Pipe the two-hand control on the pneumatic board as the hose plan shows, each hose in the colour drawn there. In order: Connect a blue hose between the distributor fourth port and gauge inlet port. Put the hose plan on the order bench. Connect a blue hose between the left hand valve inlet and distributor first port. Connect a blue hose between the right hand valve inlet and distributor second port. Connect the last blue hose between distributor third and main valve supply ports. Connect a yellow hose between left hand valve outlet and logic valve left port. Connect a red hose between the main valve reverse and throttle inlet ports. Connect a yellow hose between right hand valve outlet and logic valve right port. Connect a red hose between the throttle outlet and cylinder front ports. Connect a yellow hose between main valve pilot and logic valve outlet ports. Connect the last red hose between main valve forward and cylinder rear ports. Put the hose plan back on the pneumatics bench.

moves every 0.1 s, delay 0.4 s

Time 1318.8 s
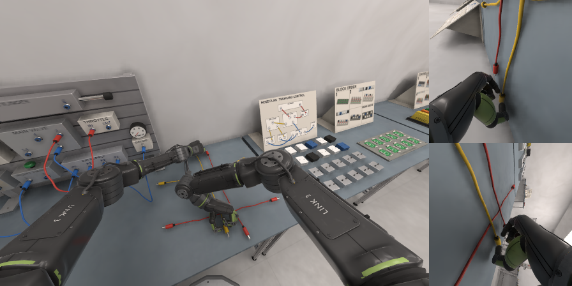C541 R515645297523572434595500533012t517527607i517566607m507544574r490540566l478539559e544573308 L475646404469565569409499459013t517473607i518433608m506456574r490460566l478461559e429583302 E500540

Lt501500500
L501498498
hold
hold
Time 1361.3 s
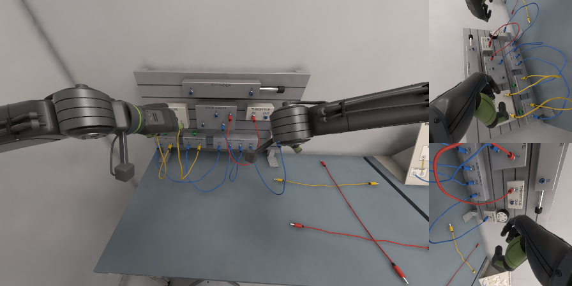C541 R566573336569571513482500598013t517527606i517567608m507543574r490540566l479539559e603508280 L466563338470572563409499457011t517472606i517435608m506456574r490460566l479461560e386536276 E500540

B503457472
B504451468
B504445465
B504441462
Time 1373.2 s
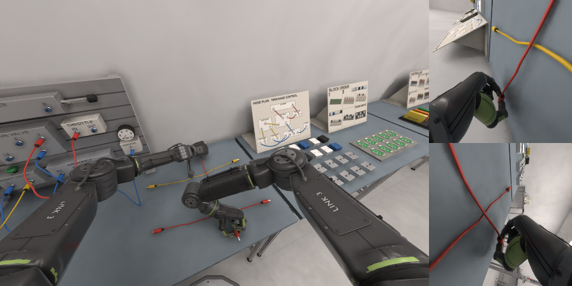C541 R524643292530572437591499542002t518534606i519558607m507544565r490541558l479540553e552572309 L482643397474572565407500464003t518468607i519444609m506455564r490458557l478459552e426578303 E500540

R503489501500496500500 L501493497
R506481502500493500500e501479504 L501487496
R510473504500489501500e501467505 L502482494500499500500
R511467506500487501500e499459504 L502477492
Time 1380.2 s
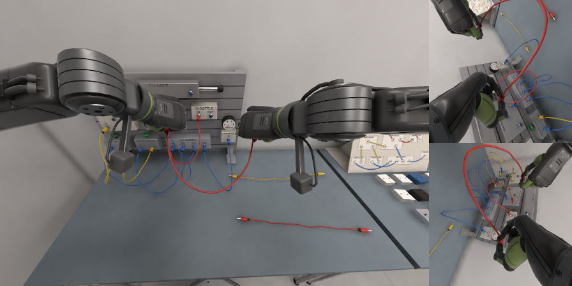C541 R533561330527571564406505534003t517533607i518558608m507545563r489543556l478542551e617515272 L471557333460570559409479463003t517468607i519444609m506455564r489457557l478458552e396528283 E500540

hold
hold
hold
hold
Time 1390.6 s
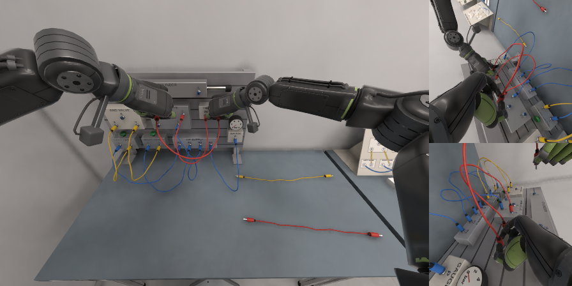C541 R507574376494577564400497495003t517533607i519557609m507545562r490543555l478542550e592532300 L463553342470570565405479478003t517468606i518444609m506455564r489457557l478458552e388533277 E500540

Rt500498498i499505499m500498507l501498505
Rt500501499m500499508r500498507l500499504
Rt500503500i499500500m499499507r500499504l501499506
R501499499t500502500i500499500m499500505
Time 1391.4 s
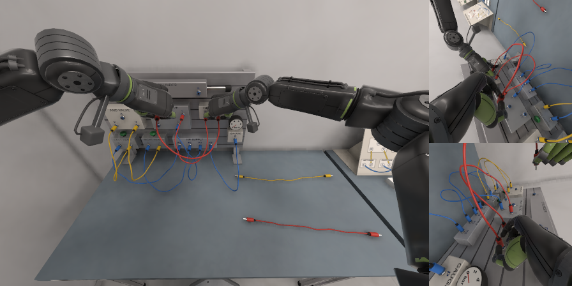C541 R507574376494577564400497495009t517529607i518564608m506543572r490541562l478539556e592532301 L463553342470570565405479478003t517468606i518444609m506455564r489457557l478458552e388533278 E500540

R501483494
R502479491e501489495
R509483488500503500500
R518491485501506499500
R523496483502507499500
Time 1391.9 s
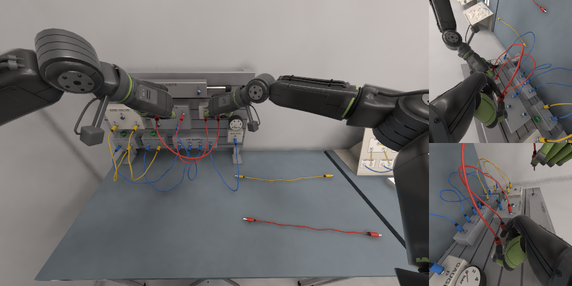C541 R507572376494577564400497495008t517530607i518564608m506543574r490541565l479539559e592531300 L463553342470570565405479478003t517468606i518444609m506455564r489457557l478458552e388533278 E500540

R523497482503507499500 L502499499
R523497482502507499500e517486482 L505499501500501500500
R523497482502507499500 L508498504500502501500
R523497483502507499500 L512497509500503501500
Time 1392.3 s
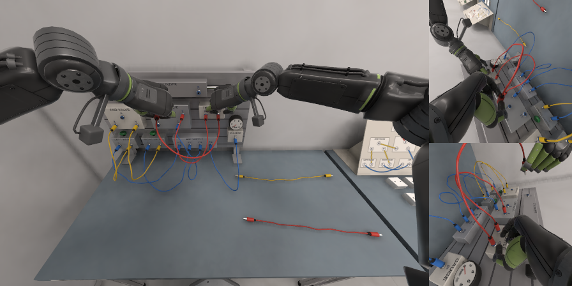C541 R509565372496577564400497498008t517530607i518564608m506543574r490541565l479539559e596525296 L463552342470570565405479478003t517468606i518444609m506455564r489457557l478458552e389533278 E500540

R522497483502507499500 L517497512500504501500
R522497483502508499500 L520496514500505502500
R522499483501508499500 L522496514500505502500
R523502483500509499500e513499485 L522496515500505502500
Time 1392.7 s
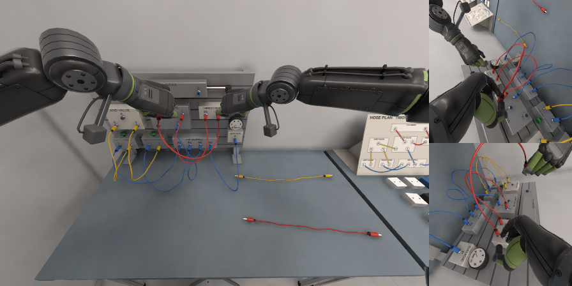C541 R520565364505574567400498510008t517530607i518564608m506543574r490541565l479539559e604520288 L464553344470570565405478480003t517468606i518444609m506455564r489457557l478458552e389533279 E500540

R523503483500509499500 L522496515500506501500
R522504483500509499500 L522496515500506501500
R522504484500509500500 L522496516500505501500t500498499i501507496
R523504484500509500500 L519497518500504501500
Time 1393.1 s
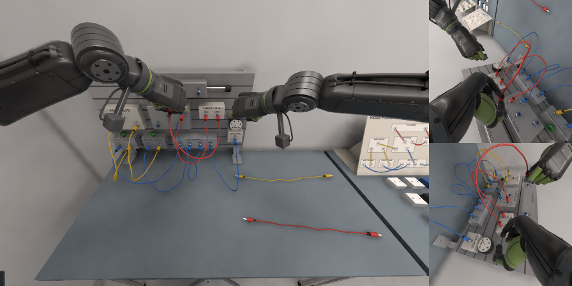C541 R529564358513572569402499519008t517530607i518564608m506543574r490541565l479539559e611519281 L471552349473570566404476485003t517468606i518444609m506455564r489457557l478458552e396531286 E500540

R523504484500509500500 L515498521
R521504485499509499500 L513499521499502500500e519498511
R518503486499508499500 L511500519
R513502489500506500500 L508499514500501500500
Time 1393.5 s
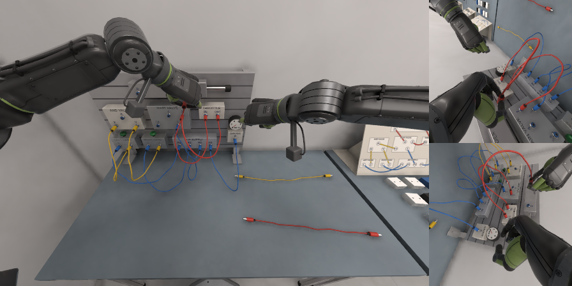C541 R539566352522571566405500532008t517530607i518564608m506543574r490541565l479539559e617521274 L481550356477570568404474493003t517468606i518444609m506455564r489457557l478458552e405530293 E500540

R509501492500504500500 L505499509
R504500496 L503498504
R501499498500501499500
hold
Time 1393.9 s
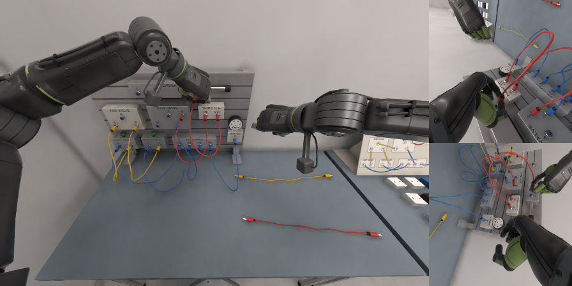C541 R549568345531572563410500544008t517530607i518564608m506543574r490541565l479539559e622524268 L488550365479571568404473497003t517468607i518444609m506455564r489457557l478458552e413529298 E500540

L498499499
hold
hold
R499499498
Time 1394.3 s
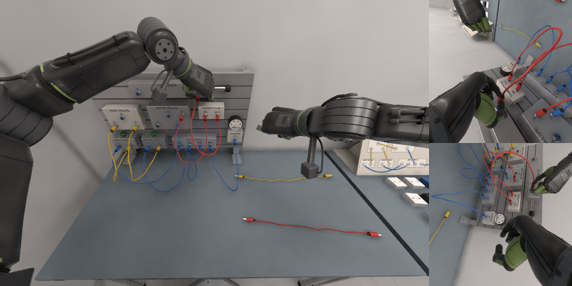C541 R553569343534572561413500549008t517530607i518564608m506543574r490541565l479539559e624525267 L490550369479571568404473498003t517468607i519444608m506455564r489457557l478458552e416529299 E500540

R498499498e498496500 L498499499
hold
hold
hold
hold
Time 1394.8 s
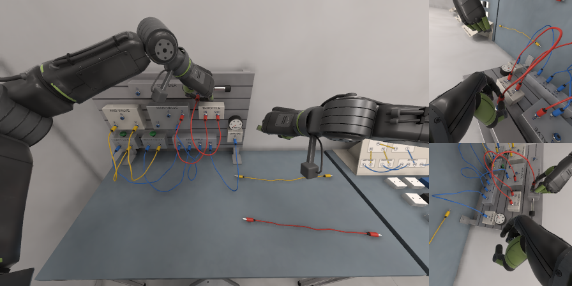C541 R553569343534572561413500549008t517530607i518564608m506543574r490541565l479539559e624525267 L490550369479570568404473498003t517468607i519445608m506455564r489457557l478458552e416529299 E500540

hold
R499499499 L499499500499500500500
L499499501498500500500
L499499502498500500500
L499499503498500500500
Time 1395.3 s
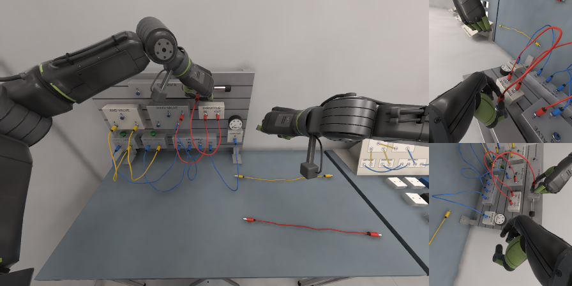C541 R553569343534572561413500549008t517530607i518564608m506543574r490541565l479539559e624524266 L490550370479570568404473498003t517468607i519445608m506455564r489457557l478458552e416529299 E500540

L499499504498500500500
L500500503498500500500
L499500502
L499499501
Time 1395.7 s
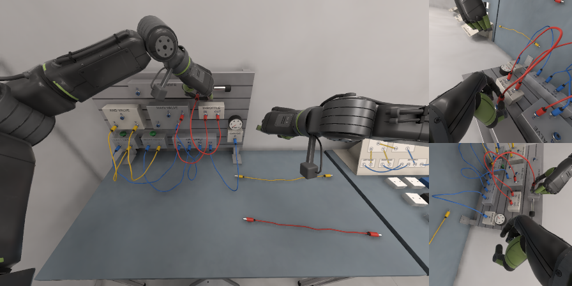C541 R552569343534572561413500549008t517530607i518564608m506543574r490541565l479539559e623524267 L489550371479572566404473499003t517468607i519445608m506455564r489457557l478458552e417529300 E500540

L499498501
L499498501
L499499501
L500499501
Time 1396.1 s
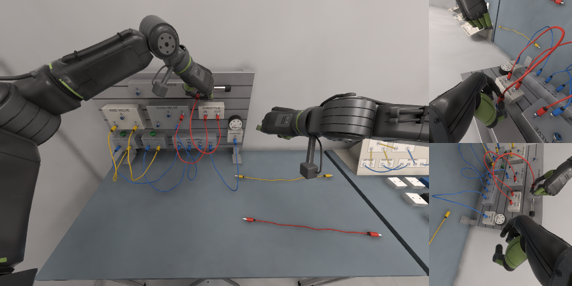C541 R552569343534572561413500549008t517530607i518564608m506543574r490541565l479539559e623524267 L489551372479574564404473499003t517468607i519445608m506455564r489457557l478458552e418530301 E500540

L500499501
L499499501
L499499502
L500499502t500497498i501506497
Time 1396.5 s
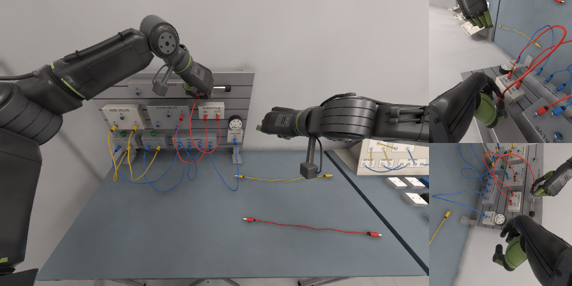C541 R552569343534572561413500549008t517530607i518564608m506543574r490541565l479539559e623524267 L490551373479574564404473499003t517468607i519445608m506455564r489457557l478458552e419530301 E500540

L499499502t500496497i501507496m500500499
L499500502t500495497i502508496
L499499499t499494496i502509495r500500499
Ll500500499
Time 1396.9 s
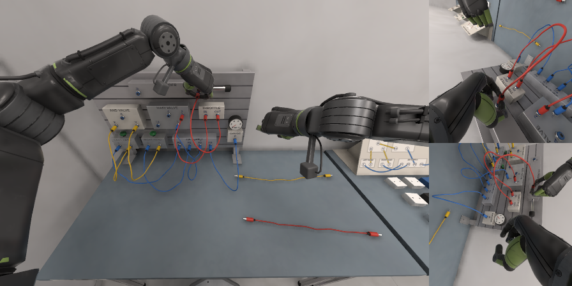C541 R552569343534572561413500549008t517530607i518564608m506543574r490541565l479539559e624524267 L490550374479574564404473499003t517468607i519445608m506455564r489457557l478458552e420530302 E500540

hold
hold
hold
hold
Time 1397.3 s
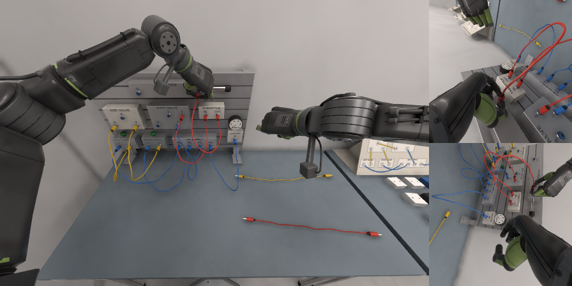C541 R552569343534572561413500549008t517530607i518564608m506543574r490541565l479539559e624524267 L490550375479574564404473499003t518468607i519444608m506455563r489457556l478458552e420530302 E500540

Lt499498498i501506497
L499500499499501500500
L499500500499503500500t499498497i501507496
L499500500500504499500i500506497
L499499500500503499500
Lt498496497i500507496
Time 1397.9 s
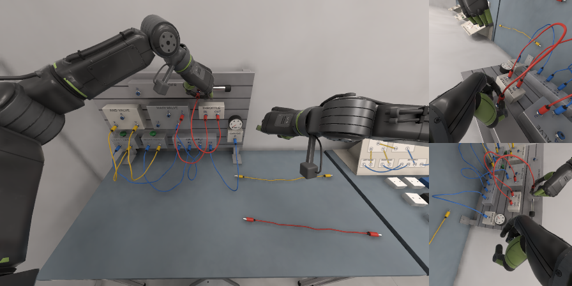C541 R552569343534572561413500549008t517530607i518564608m506543574r490541565l479539559e624524267 L490550374479574564404473499003t518467607i519444609m506455563r490457556l478458551e420530302 E500540

Lt499495497i501508495l501500500
Lt499494497i502509495
Lt499494496i502511494
Lt499490494i502514492
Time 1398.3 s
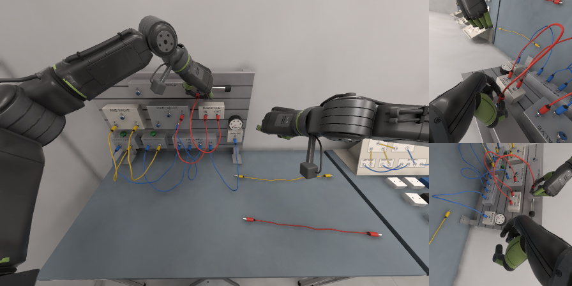C541 R552569343534572561413500549008t517530607i518564608m506543574r490541565l479539559e624524267 L490550375482574565404474503003t518468606i519444608m506455563r490457556l478458551e419531302 E500540

L500500501t500484490i503519487
L500499503
L500500503
L500500502
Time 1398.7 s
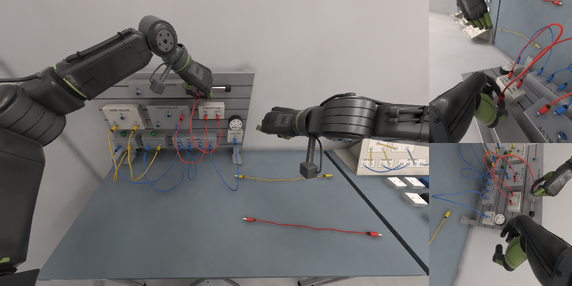C541 R552569343534572561413500549008t517530607i518564608m506543574r490541565l479539559e624524267 L490550375482574565404474504003t518467607i519444609m506455563r490457556l478458551e420531302 E500540

L500500503
L499499504
L499500505
L499500505
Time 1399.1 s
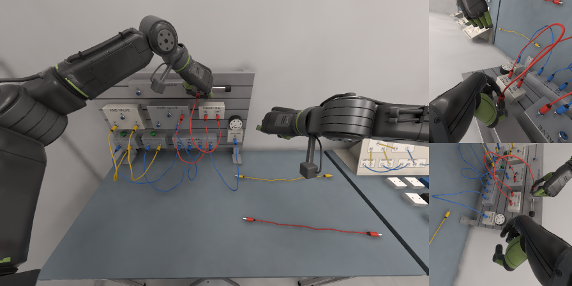C541 R553569343534572561413500549008t517530607i518564608m506543574r490541565l479539559e624524267 L490550375482574565404474504003t519467607i519444609m506455563r490457556l478458551e420531302 E500540

L499500506
L499500507
L499500507
L499500507
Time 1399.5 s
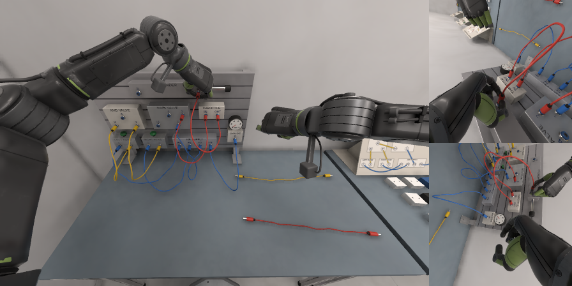C540 R552569343534571561413500549008t517530607i518564608m506543574r490541565l479539559e623524268 L490550376482574564404474504003t519467607i519444609m506455563r490457556l478458551e421531303 E500540

L499499506
L499499507
L499499508
L499500509
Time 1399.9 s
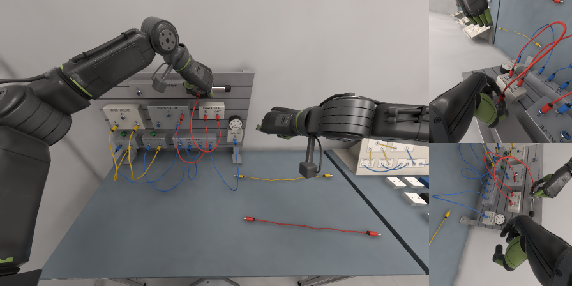C540 R552569343534571561413500549008t517530607i518564608m506543574r490541565l479539559e623524268 L490550378482574565404474504003t520468607i519444608m506455563r490457556l478458551e422531304 E500540

L499500509
L498500510t499483490
hold
L499501502500500500500
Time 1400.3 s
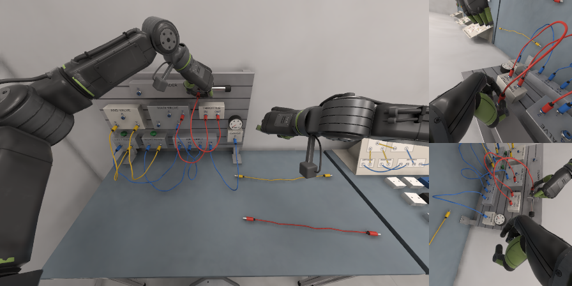C540 R552568344534571561413500549008t517530607i518564608m506543574r490541565l479539559e624524268 L490550378482574564404474504003t521468607i519444608m506455563r490457556l478458551e423531304 E500540

hold
hold
hold
hold
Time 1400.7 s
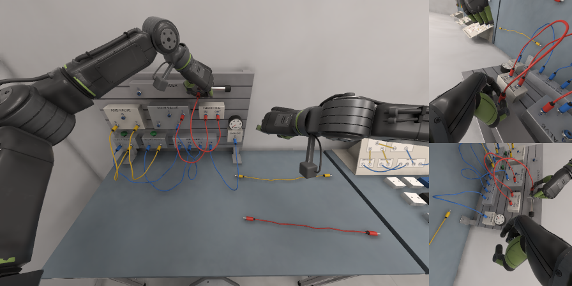C540 R552568344534571561413500549008t517530607i518564608m506543574r490541565l479539559e623524269 L490550379482574565404474504003t522468607i519444608m506455563r490457556l478458551e423531305 E500540

hold
L499501501
L499501500
L499501499
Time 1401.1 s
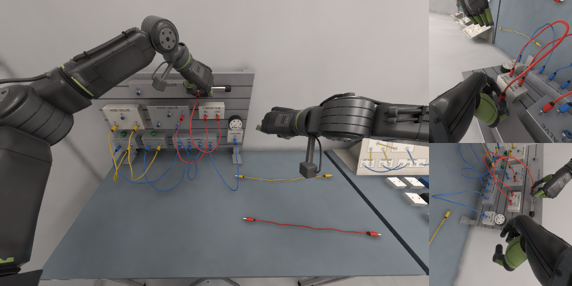C541 R552569343534572561413500549008t517530607i518564608m506543574r490541565l479539559e624524268 L490550378483574565404474504003t522468607i519444609m506455563r490457556l478458551e422531304 E500540

L499501498
L499501497
hold
L499501496
L499501495
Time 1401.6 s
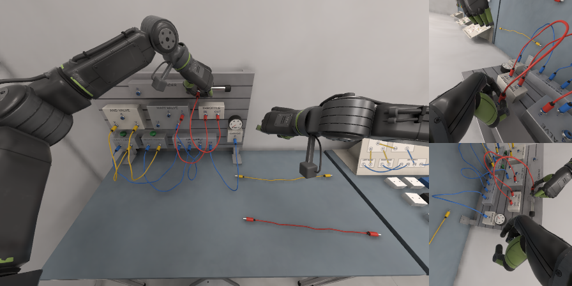C541 R552569343534572561413500549008t517530607i518564608m506543574r490541565l479539559e623524267 L490550378483574565404474504003t522468607i519444609m506455563r490457556l478458551e422531303 E500540

L499500495
L499500494
hold
hold
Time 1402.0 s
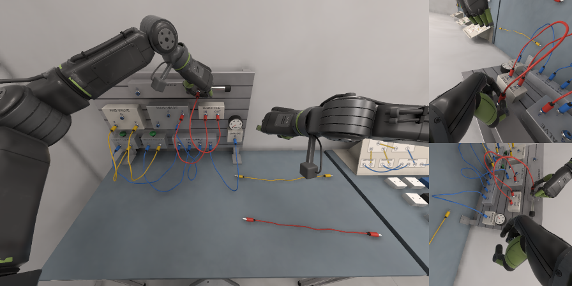C541 R552569343534572561413500549008t517530607i518564608m506543574r490541565l479539559e623524267 L490550377483574565404474504003t521468607i519444609m506455563r490457556l478458551e421531302 E500540

hold
L500500496t501491495i502510494
Lt501500500i500501500
Lt500502500i499498500
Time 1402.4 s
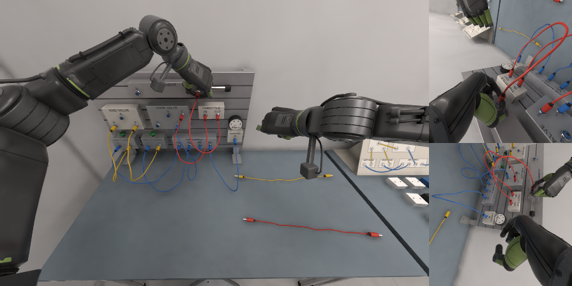C541 R552569342534572561413500549008t517530607i518564608m506543574r490541565l479539559e623524266 L489550376482574565404474504003t520467607i519444609m506455563r490457556l478458551e420531302 E500540

L499500497t500505500i499496500
L499500498t498509499i498488498m500501503r500501502l500501501
Lt498508499m500500506r501503503l501503503
Lt498501499i499493499m500500506r500502506l500501504
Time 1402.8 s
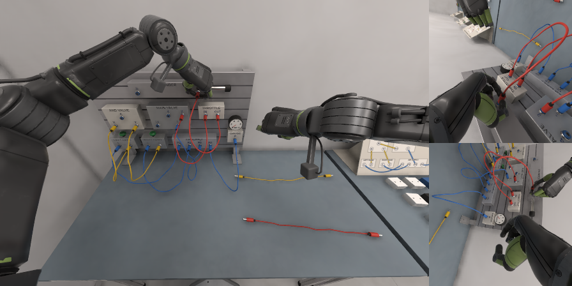C541 R552569342534572561413500549008t517530607i518564608m506543574r490541565l479539559e624524266 L490550376482574565404474504003t520468608i520444609m506455563r490457556l478458551e421531302 E500540

Li500499500m500500506r500501504l500501503
Lt499496500i500501500m500501505l500500506
Lm500501504r500500502
L500498498t500499500m500500503r500500502
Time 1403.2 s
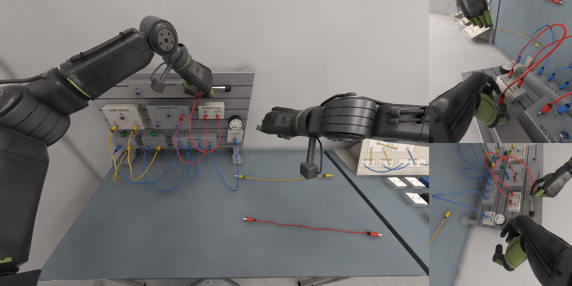C541 R552569343534572561413500549008t517530607i518564608m506543574r490541565l479539559e623524267 L490550376482574564404474504013t519474607i518436609m506456564r490458557l478459551e421531302 E500540

R499499498500501500500 L501492496r500500502
R500499498500503500500 L502485493501499500500r500500502
R500499497500504500500 L501481488501497500500r500500502
R500499496500505500500 L499482483501495499500r500500502
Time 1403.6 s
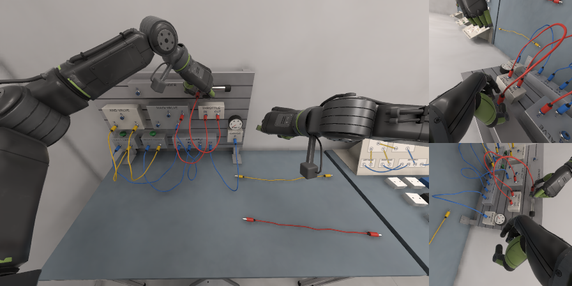C541 R552569343534572561413500549008t517530607i518564608m506543574r490541565l479539559e623524267 L490551376482574564404474504013t517473607i517433608m506457573r490459562l478461558e421531302 E500540

R501500496501506500500 L493487477502491498500
R501500497501507500500 L487493472503487497500l501501500
R500500497500507500500 L484497471504486497500e477491485
R500500497500507499500 L483497471503486497500
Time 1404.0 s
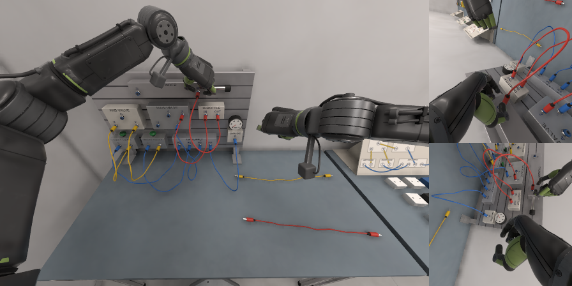C541 R553569342536572560414500551008t517530607i518564608m506543574r490541565l479539559e623524267 L490547374482574565404473503013t518473607i517433608m506456574r490460564l478460559e421529301 E500540

R501500497500507499500 L484496471503486497500
R502500497500507500500 L486497472503485498500
R502500496500507500500 L488500475503485498500
R502501496500507500500 L491503478503485497500
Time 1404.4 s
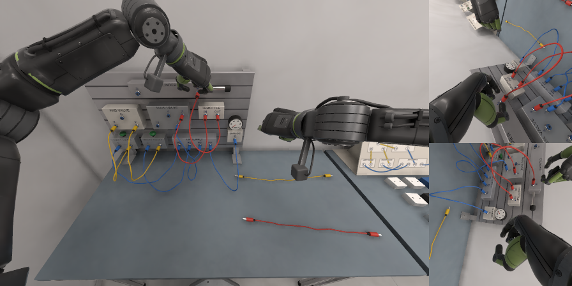C541 R554569341542572556420499560008t517530607i518564608m506543574r490541565l479539559e621523269 L486542363473572564404477485013t518473607i517433608m506456574r490460566l479461559e413525296 E500540

R502500497500506500500 L492506481502485497500
R501500497500506500500 L493507482502486497500
R501500496500507500500 L493507482502486497500
R501500496500507499500 L493507481502485497500
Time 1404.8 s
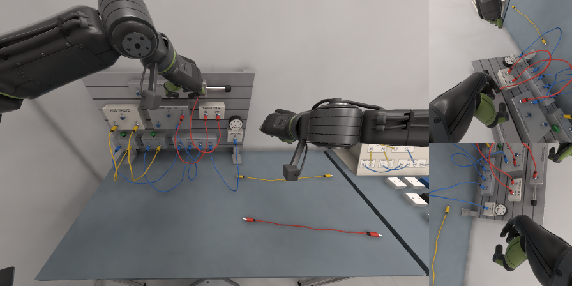C541 R555570340547571551427500568008t517530607i518564608m506543574r490541565l479539559e620521271 L480542352462570561409482464013t518473607i517433608m506456574r490460566l479461559e407522291 E500540

R502500496500507499500 L493507481502485497500
R502500497500507500500 L494506482503485497500e504492498
R501500497500507500500e492494504 L493506482503486497500
R501500497500507500500 L493506482502486497500
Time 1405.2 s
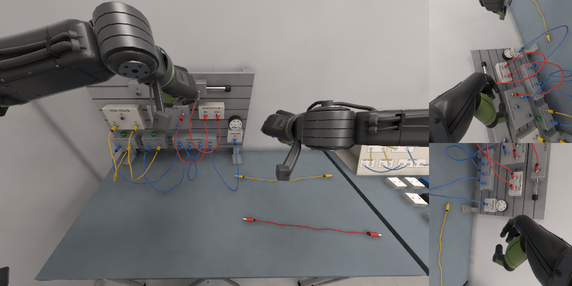C541 R556570339552572547434500575008t517530607i518564608m506543574r490541565l479539559e617519273 L476545344453570554418488444013t518473607i517433608m506456574r490460566l479461559e405521289 E500540

R501500497500506500500 L493506483502486497500
R502500497500505500500 L494505485502488498500
R501500498500504500500 L495504489501491499500
R501500498500503500500 L497502492500494499500
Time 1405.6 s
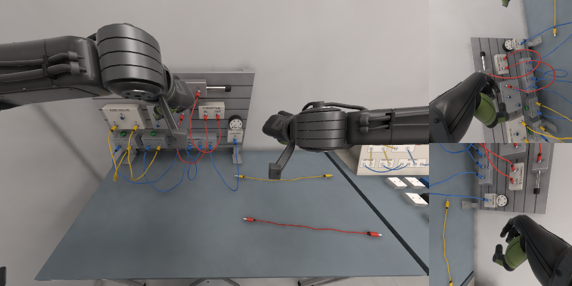C541 R557570338557571541442500581008t517530607i518564608m506543574r490541565l479539559e614517275 L473547337446570546431494427013t518473607i517433608m506456574r490460566l479461559e407518288 E500540

L498501495
L499500497500499500500
hold
hold
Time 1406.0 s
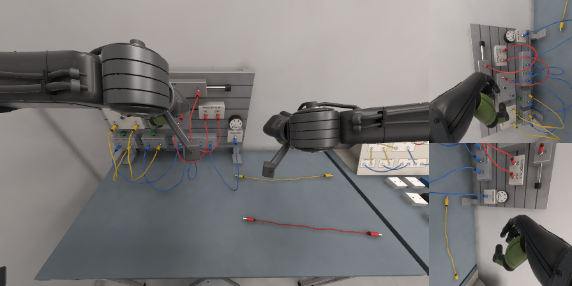C541 R558571337560572536448500585008t517530607i518564608m506543574r490541565l479539559e612516277 L470550331441571538445499417013t518473607i517433608m506456574r490460566l479461559e409516289 E500540

hold
B500495500
B500487500
B500477501
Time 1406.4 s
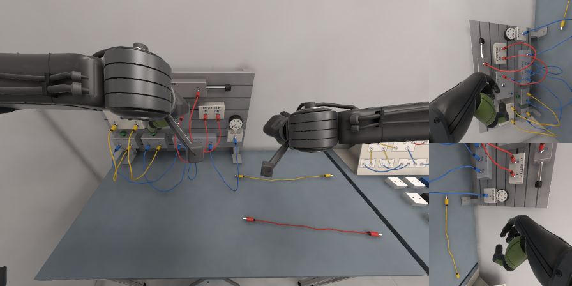C541 R558571337560572535449500586008t517530607i518564608m506543574r490541565l479539559e612515277 L470550329440571536447499415013t518473607i517433608m506456574r490460566l479461559e410516289 E500540

B499468501
B499460501
B499454500
B500448501
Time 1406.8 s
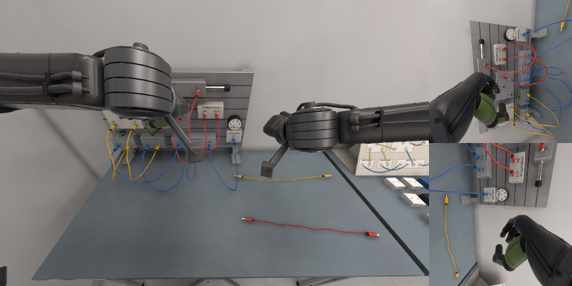C541 R559571337561571535449500586008t517530607i518564608m506543574r490541565l479539559e613515277 L470551330441572536447499415013t518473607i517433608m506456574r490460566l479461559e410516289 E500540

B500443501
B500441501
R501499499 B499440501
B499440501
